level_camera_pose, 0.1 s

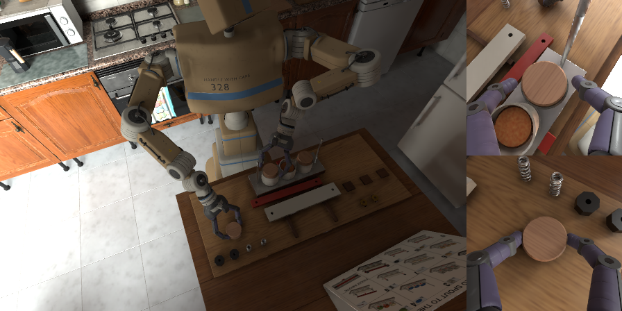R -66 926 321, 48 77 -42, -66 0 -75, 52, tips 0 -34 146, 0 34 146. L 84 855 525, -34 76 -55, -85 1 53, 71, tips 0 44 146, 0 -43 146. Base. Camera 963, -6 82 57, 100 7 0
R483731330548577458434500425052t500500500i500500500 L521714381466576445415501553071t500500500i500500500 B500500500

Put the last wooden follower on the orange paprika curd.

R483731330548577458434500425037t500514497i500480496 L521712381466576445415501553071t500501500i500499500
